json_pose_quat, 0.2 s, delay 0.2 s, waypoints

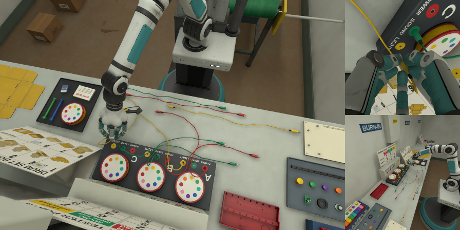R 667 -218 109, 52 -16 -84, 80 -27 54, 17, tips 0 -16 147, 15 -5 146, 11 13 147, -10 13 147, -15 -5 146. Base. Camera 808 116 819, -37 -15 -92, -24 97 -6
{"arm": {"position": [0.667, -0.218, 0.109], "rotation": [0.224, 0.777, 0.562, 0.172], "gripper": 0.017, "thumb": [0.000, -0.016, 0.147], "index": [0.015, -0.005, 0.146], "middle": [0.011, 0.013, 0.147], "ring": [-0.010, 0.013, 0.147], "little": [-0.015, -0.005, 0.146]}, "base": [0.000, 0.000, 0.000]}

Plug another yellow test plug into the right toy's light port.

{"arm": {"position": [0.691, -0.226, 0.090], "rotation": [0.252, 0.755, 0.578, 0.179], "gripper": 0.002, "index": [0.015, -0.005, 0.147], "middle": [0.000, 0.012, 0.143], "ring": [0.001, 0.012, 0.143], "little": [-0.015, -0.005, 0.147]}}
